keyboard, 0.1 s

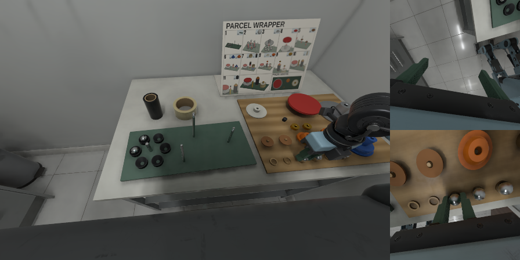R 370 408 181, 0 100 0, 100 0 8, 24. L -420 177 64, 0 100 0, 91 0 -41, 110. Base. Head -5 54. Camera 438, 0 81 58, 100 0 0

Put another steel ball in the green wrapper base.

R> a5 r15 x5
